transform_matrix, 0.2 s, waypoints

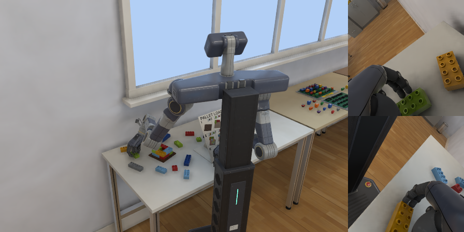R 183 -81 802, 0 0 -100, -44 90 0, 66, tips 15 7 124, 23 87 125, 6 88 125, -10 40 66, -22 39 60. L 455 406 803, 0 0 -100, 38 -92 0, 37, tips 16 -20 125, 24 -73 125, 7 -72 126, -10 -40 66, -21 -39 59. Base. Camera -1215 609 1917, 86 -24 -46, -28 -96 -1
right matrix: -0.896 -0.444 -0.002 0.183 -0.444 0.896 0.001 -0.081 0.001 0.002 -1.000 0.802; gripper: 0.066; thumb: 0.015 0.007 0.124; index: 0.023 0.087 0.125; middle: 0.006 0.088 0.125; ring: -0.010 0.040 0.066; little: -0.022 0.039 0.060
left matrix: 0.923 0.384 0.000 0.455 0.384 -0.923 -0.001 0.406 -0.001 0.001 -1.000 0.803; gripper: 0.037; thumb: 0.016 -0.020 0.125; index: 0.024 -0.073 0.125; middle: 0.007 -0.072 0.126; ring: -0.010 -0.040 0.066; little: -0.021 -0.039 0.059
base: 0.000 0.000 0.000

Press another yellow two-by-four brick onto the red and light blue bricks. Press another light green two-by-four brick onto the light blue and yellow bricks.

right matrix: -0.896 -0.444 0.000 0.182 -0.444 0.896 0.001 -0.081 0.000 0.001 -1.000 0.801; gripper: 0.057; thumb: 0.015 0.012 0.124; index: 0.023 0.083 0.125; middle: 0.006 0.083 0.125
left matrix: 0.923 0.384 0.001 0.455 0.384 -0.923 -0.001 0.406 0.001 0.002 -1.000 0.802; gripper: 0.028; thumb: 0.015 -0.026 0.124; index: 0.024 -0.068 0.125; middle: 0.007 -0.067 0.125; little: -0.021 -0.039 0.060
